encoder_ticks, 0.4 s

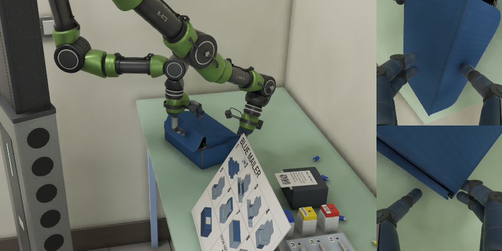R joints -6 38 24 -7 -90 -43, 570 -138 54, -1 34 -94, 70 67 23, 51, tips 0 -35 145, 12 31 146, -12 34 147. L joints -41 1 91 7 -96 51, 435 -32 127, 52 6 -85, -84 -15 -53, 63, tips 0 40 146, 12 -40 147, -12 -40 147. Torso joints 808. Base. Camera -459 -1439 1043, 47 74 -48, 85 -53 0
1983,2478,2321,1968,1019,1559,51,0,-35,145,12,31,146,-12,34,147,1582,2062,3088,2130,951,2627,63,0,40,146,12,-40,147,-12,-40,147,808,0,0,2048

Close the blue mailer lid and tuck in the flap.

1983,2475,2325,1968,1018,1555,49,0,-35,146,12,29,145,-12,34,147,1543,2051,3196,2058,887,2673,78,0,49,146,12,-45,147,-12,-46,147,808,0,0,2048
